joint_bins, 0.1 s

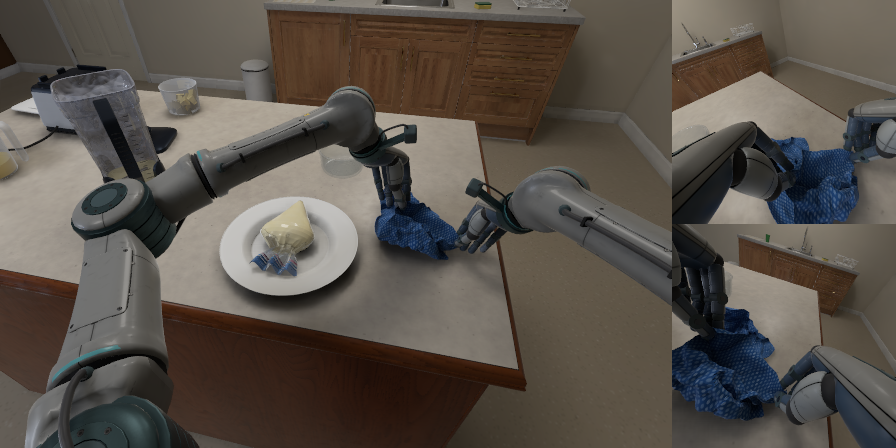R joints 108 5 65 63 -54 -52 60, 634 134 943, -22 30 -93, 95 26 -14, 0, tips 17 49 120, 21 62 123, 4 46 122, -12 49 120, -28 52 107. L joints 93 64 98 91 -69 -79 70, 619 256 996, -9 -40 -91, -97 -18 17, 0, tips 15 -43 123, 21 -55 121, 4 -49 124, -13 -48 119, -28 -50 106. Torso joints 757. Camera 117 49 1419, 59 44 -68, 59 -81 0

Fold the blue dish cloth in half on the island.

128 128 128 128 128 128 128 0 128 128 128 128 128 128 128 128 128 128 128 128 128 128 128 128 128 128 128 128 128 128 13 127 142 131 128 120 130 128 119 129 127 118 128 127 120 128 128
